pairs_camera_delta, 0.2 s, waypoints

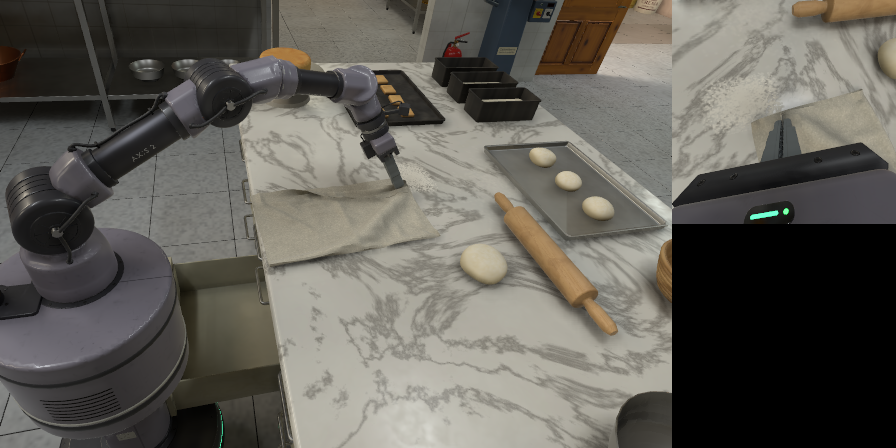R 154 -107 1097, 41 73 54, 21 50 -84, 3. Camera 1533, 9 -75 -65

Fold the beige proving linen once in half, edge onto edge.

position x=+0 y=+0 z=+1 rotation rx=+0.1 ry=+0.1 rz=+0.1 grip=+17
